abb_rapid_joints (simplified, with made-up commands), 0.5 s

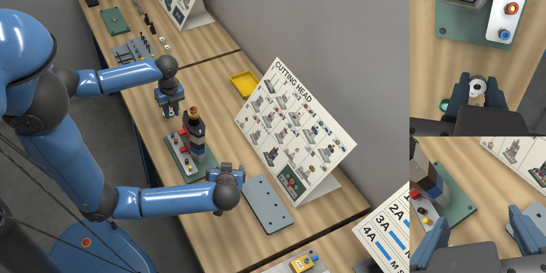R joints 43 -2 95 50 -86 -81, 468 -345 123, 60 48 -64, 62 -79 0, 85. L joints -28 28 63 -1 -91 -85, 541 -26 88, 0 1 -100, -92 38 0, 25. Torso joints 832. Base. Camera -49 -723 1105, 46 41 -79, 67 -74 0
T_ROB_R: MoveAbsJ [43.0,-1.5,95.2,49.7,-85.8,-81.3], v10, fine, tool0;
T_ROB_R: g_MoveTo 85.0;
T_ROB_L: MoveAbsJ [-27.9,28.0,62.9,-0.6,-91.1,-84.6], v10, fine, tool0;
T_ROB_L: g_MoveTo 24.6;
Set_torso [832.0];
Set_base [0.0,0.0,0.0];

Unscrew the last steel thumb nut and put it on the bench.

T_ROB_R: MoveAbsJ [44.6,8.7,64.9,74.9,-100.2,-109.0], v300, fine, tool0;
T_ROB_R: g_MoveTo 81.0;
T_ROB_L: MoveAbsJ [-27.3,30.4,46.9,-0.2,-77.0,-85.1], v150, fine, tool0;
T_ROB_L: g_MoveTo 0.0;
Set_base [0.1,-0.1,0.0];
